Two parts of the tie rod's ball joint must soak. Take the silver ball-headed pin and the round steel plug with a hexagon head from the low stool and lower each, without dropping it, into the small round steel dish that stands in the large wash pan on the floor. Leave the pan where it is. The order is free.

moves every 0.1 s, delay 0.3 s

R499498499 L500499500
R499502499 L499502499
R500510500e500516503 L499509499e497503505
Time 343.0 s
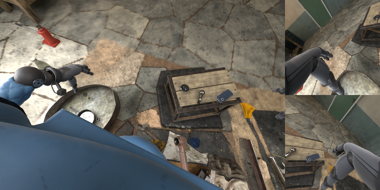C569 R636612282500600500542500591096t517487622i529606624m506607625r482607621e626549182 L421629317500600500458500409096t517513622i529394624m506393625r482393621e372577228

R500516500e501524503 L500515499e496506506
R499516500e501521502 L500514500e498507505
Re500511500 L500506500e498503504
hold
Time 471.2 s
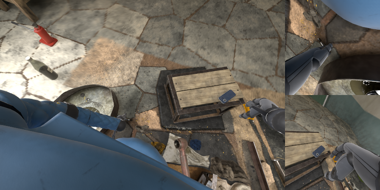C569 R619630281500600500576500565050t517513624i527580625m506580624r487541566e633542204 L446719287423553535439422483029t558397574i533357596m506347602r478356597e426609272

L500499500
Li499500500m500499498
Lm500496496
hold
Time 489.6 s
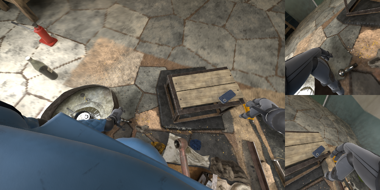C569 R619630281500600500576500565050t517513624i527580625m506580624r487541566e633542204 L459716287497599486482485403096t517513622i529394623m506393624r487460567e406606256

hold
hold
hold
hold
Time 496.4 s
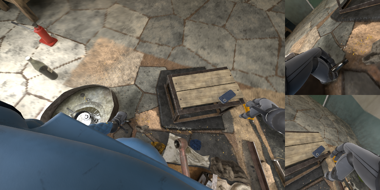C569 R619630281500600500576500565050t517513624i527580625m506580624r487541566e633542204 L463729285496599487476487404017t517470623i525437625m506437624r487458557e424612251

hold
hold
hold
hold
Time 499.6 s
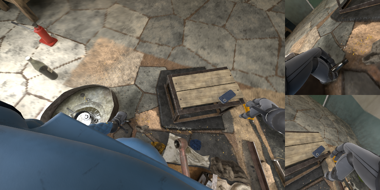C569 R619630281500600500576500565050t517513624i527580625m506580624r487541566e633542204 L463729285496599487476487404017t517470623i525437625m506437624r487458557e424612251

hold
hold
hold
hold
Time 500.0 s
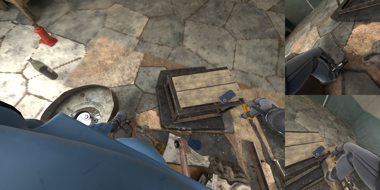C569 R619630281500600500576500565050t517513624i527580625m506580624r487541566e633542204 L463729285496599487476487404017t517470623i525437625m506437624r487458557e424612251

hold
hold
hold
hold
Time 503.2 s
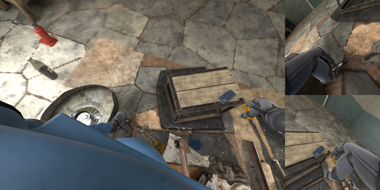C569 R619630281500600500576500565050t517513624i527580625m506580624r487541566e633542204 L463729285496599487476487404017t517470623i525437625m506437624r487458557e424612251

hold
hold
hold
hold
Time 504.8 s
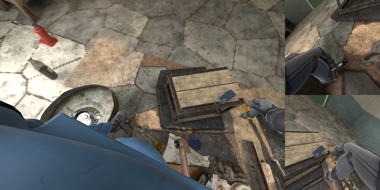C569 R619630281500600500576500565050t517513624i527580625m506580624r487541566e633542204 L463729285496599487476487404017t517470623i525438624m506437624r486457556e424612251

hold
hold
hold
hold
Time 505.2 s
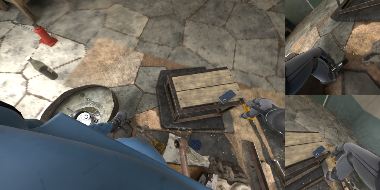C569 R619630281500600500576500565050t517513624i527580625m506580624r487541566e633542204 L463729285496599487476487404017t517470623i525438624m506437624r486457556e424612251

hold
hold
hold
hold
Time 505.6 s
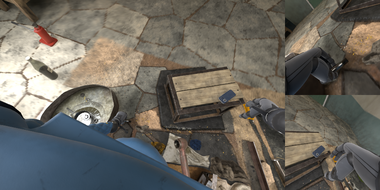C569 R619630281500600500576500565050t517513624i527580625m506580624r487541566e633542204 L463729285496599487476487404017t517470623i525438624m506437624r486457556e424612251

hold
hold
hold
hold
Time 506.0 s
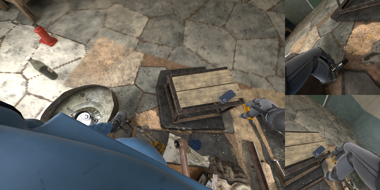C569 R619630281500600500576500565050t517513624i527580625m506580624r487541566e633542204 L463729285496599487476487404017t517470623i525438624m506437624r486457556e424612251

hold
hold
hold
L500489500
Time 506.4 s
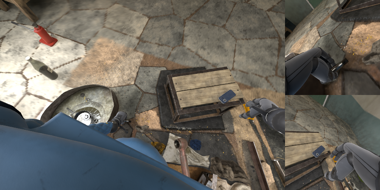C569 R619630281500600500576500565050t517513624i527580625m506580624r487541566e633542204 L463729285496599487476487404017t517470623i525438624m506437624r486457556e424612251

L500479501
L499473500
L499469498
L499466497
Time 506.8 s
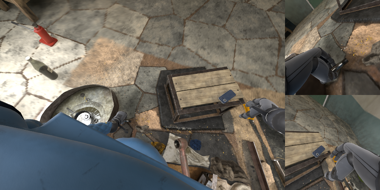C569 R619630281500600500576500565050t517513624i527580625m506580624r487541566e633542204 L463725286496599487476487404017t517470623i525438624m506437624r486457556e419610250

L498466497
L497468497
L495471498500499500500
L490476498501497500500
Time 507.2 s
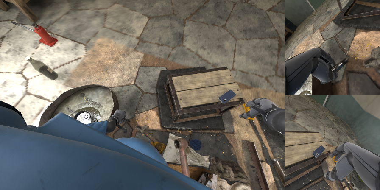C569 R620630281500600500576500565050t517513624i527580625m506580624r487541566e633542204 L463711285496599487476487404017t517470623i525438624m506437624r486457556e406606247

L483480498501495500500
L476486498500493501500e482489497
L470491498500491501500e484489496
L465494497501489501500e485488492
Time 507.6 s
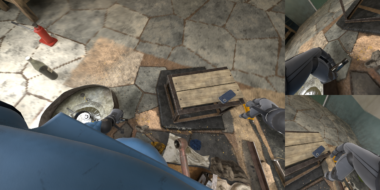C569 R619630281500600500576500565050t517513624i527580625m506580624r487541566e633542204 L458701284497599488480487403017t517470623i525438624m506437624r486457556e397601244

L463496496501489501500e486488491
L461499496501489502500t504481494e488489491
L461499496501488502500e489490491
L460499496501488501500e489490492
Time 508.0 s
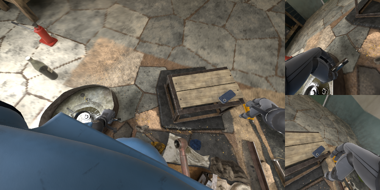C569 R620630281500600500576500565050t517513624i527580625m506580624r487541566e633542205 L444699282497599488495487401017t517470623i525438624m506437624r486457556e390596241

L460498497501488501500e489489493
L461497497501488502500e490489494
L461498496501489502500
L461499496501489502500
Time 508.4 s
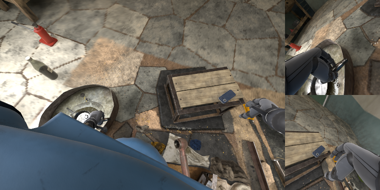C569 R620630281500600500576500565050t517513624i527580625m506580624r487541566e633542204 L426699281497599488514489402017t518470623i525437624m506437624r486457556e385590237

L461499496500488502500
L462499496500488502500
L463499497501489502500e494493498
L465502498501490501500e497497500
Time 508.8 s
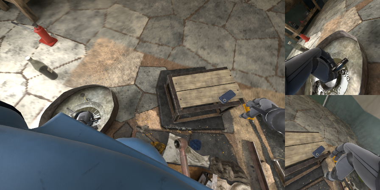C569 R620630281500600500576500565050t517513624i527580625m506580624r487541566e634542204 L409699279496599488532490406017t518470623i525437624m506437624r486457556e381586234

L468505498501491501500
L474509498501492501500t501481494
L478512499501493501500
L483514500500495501500
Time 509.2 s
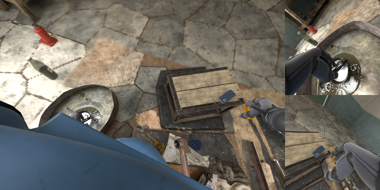C569 R620630281500600500576500565050t517513624i527580625m506580624r487541566e634542204 L393701278497599489546492412017t518470623i525437624m506437624r486457556e380584233

L487515499500496501500
L491517499500497501500e512514506
L493519499500498501500e515516508
L495521500e519519508
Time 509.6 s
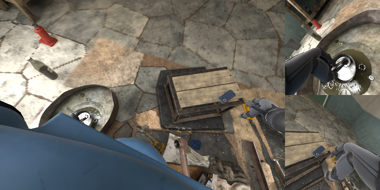C569 R620630281500600500576500565050t517513624i527580625m506580624r487541566e634542205 L386708278496599489554493416016t517470623i525438624m506437624r486457556e384588233

L497522499501499500500e522520509
L498521499e522520510
L500517500
L500509500
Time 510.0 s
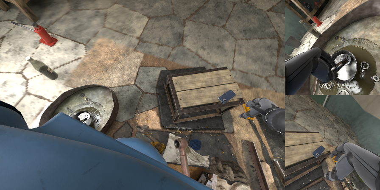C569 R620630281500600500576500565050t517513624i527580625m506580624r487541566e634542205 L383718277496599489556493417016t517470623i525438624m506437624r486457556e392596237

hold
hold
hold
hold
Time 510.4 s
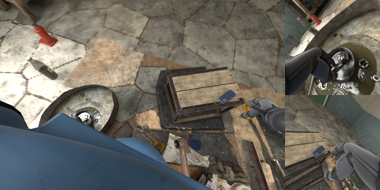C569 R620630281500600500576500565050t517513624i527580625m506580624r487541566e634542204 L383723277496599490556494417016t517470623i525438624m506437624r486457556e398601239

hold
hold
hold
hold
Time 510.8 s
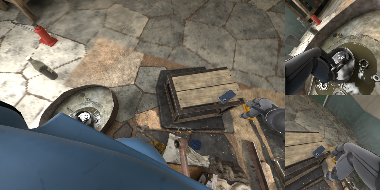C569 R620630281500600500576500565050t517513624i527580625m506580624r487541566e634542204 L383723277496599490556494417016t517470623i525438624m506437624r486457556e398601239

hold
hold
hold
hold
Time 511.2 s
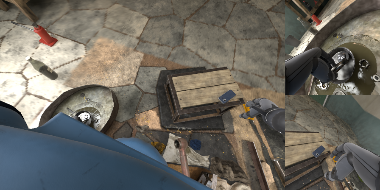C569 R620630281500600500576500565050t517513624i527580625m506580624r487541566e634542205 L383723277496599490556494417016t517470623i525438624m506437624r486457556e398601239

hold
hold
hold
hold
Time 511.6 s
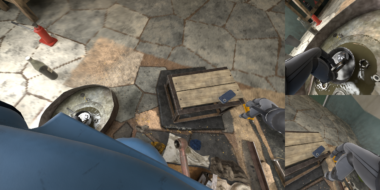C569 R620630281500600500576500565050t517513624i527580625m506580624r487541566e634542205 L383723277496599490556494417016t517470623i525438624m506437624r486457556e398601239

hold
hold
hold
hold
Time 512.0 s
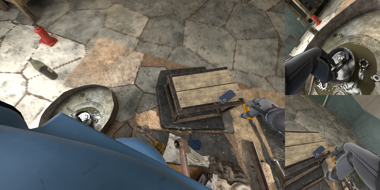C569 R620630281500600500576500565050t517513624i527580625m506580624r487541566e634542205 L383723277496599490556494417016t517470623i525438624m506437624r486457556e398601239

hold
hold
hold
hold
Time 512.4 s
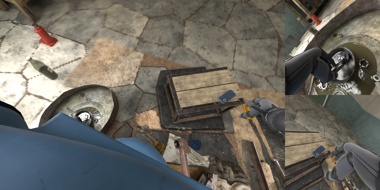C569 R620630281500600500576500565050t517513624i527580625m506580624r487541566e634542205 L383723277496599490556494417016t517470623i525438624m506437624r486457556e398601239

hold
hold
hold
hold
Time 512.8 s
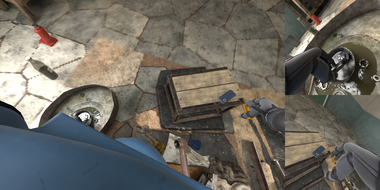C569 R620630281500600500576500565050t517513624i527580625m506580624r487541566e634542205 L383723277496599490556494417016t517470623i525438624m506437624r486457556e398601239

hold
hold
hold
hold
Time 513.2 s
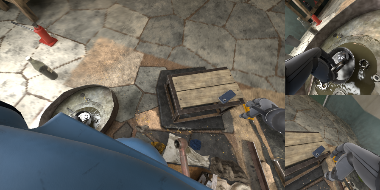C569 R620630281500600500576500565050t517513624i527580625m506580624r487541566e634542205 L383723277496599490556494417016t517470623i525438624m506437624r486457556e398601239

hold
hold
hold
hold
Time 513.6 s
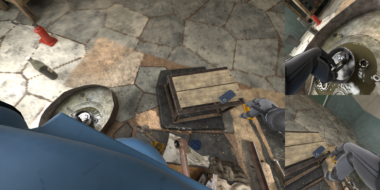C569 R620630281500600500576500565050t517513624i527580625m506580624r487541566e634542205 L383723277496599490556494417016t517470623i525438624m506437624r486457556e398601239

hold
hold
hold
hold
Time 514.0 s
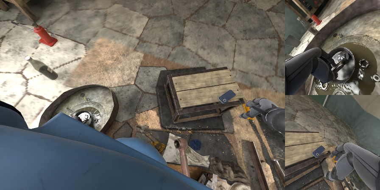C569 R620630281500600500576500565050t517513624i527580625m506580624r487541566e634542205 L383723277496599490556494417016t517470623i525438624m506437624r486457556e398601239

hold
hold
hold
hold
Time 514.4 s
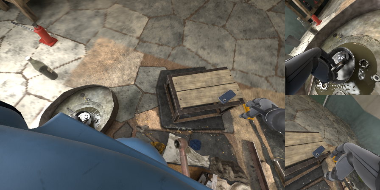C569 R620630281500600500576500565050t517513624i527580625m506580624r487541566e634542205 L383723277496599490556494417016t517470623i525438624m506437624r486457556e398601239

hold
hold
hold
hold
